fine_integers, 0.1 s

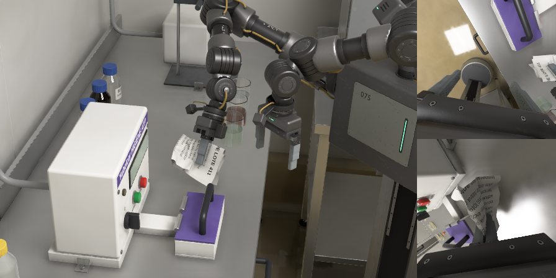R 496 -315 81, 48 22 -85, -77 -36 -53, 2. L 453 -62 219, 0 0 -100, 0 -100 0, 110. Camera 1494 998 1135, -53 -68 -51, -80 60 3
49587,-31464,8129,-22244,14219,-4112,206,45332,-6155,21912,-31412,6,14,11000

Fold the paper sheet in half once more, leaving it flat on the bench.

49724,-31367,8033,-22204,11985,-4141,151,45326,-6157,21908,-31410,6,9,11000
